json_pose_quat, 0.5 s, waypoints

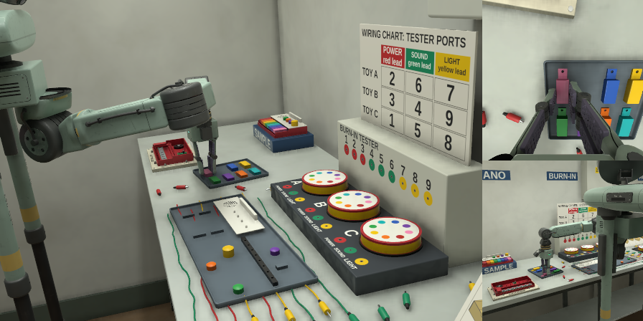R 621 184 30, 0 0 -100, 99 14 0, 21. Base. Camera 420 -1267 522, 20 93 -31, 97 -24 -9
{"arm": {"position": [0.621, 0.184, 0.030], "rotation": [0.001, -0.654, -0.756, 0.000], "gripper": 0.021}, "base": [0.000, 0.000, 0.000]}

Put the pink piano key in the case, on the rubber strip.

{"arm": {"position": [0.619, 0.185, 0.070], "rotation": [0.001, -0.661, -0.751, 0.001], "gripper": 0.017}}
